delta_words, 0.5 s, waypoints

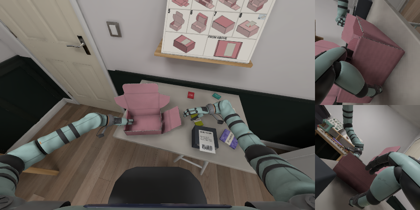R 190 550 329, -68 72 -11, -73 -68 0, 62, tips 12 2 105, 18 76 106, 3 76 105. L -188 604 317, 18 91 38, -98 21 -4, 37, tips 13 -14 105, 18 -64 105, 3 -64 105. Base. Head 0 47. Camera 1395, 0 79 61, 100 0 0

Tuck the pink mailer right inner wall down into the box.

R right 0 close 1t500500500i500500500m500500500 L away 1 close 18t500490500i500509500m500509500 B500500500 E501500
